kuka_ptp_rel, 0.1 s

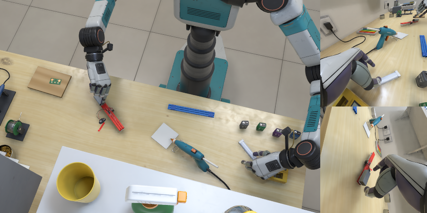R joints -31 31 24 133 56 -47 -60, 373 -326 48, 53 -22 -82, 60 78 18, 34, tips 15 11 122, 15 84 123, 6 37 86, -9 31 78, -19 32 71. L joints 21 47 -12 90 90 -78 -26, 467 273 37, -31 -35 -88, -75 66 0, 18, tips 15 -22 122, 15 -74 123, 6 -36 87, -8 -31 78, -19 -32 71. Torso joints 355. Camera 821 71 1231, -36 -12 -92, -26 97 -2

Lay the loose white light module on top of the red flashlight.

R: PTP_REL {A1 0.15, A2 0.05, A3 -0.12, A4 -0.12, A5 -0.06, A6 -0.06, A7 0.06}
R: GRIP(34.1)
L: PTP_REL {A1 -2.36, A2 0.67, A3 1.01, A4 1.94, A5 -0.04, A6 1.22, A7 0.99}
L: GRIP(18.7)
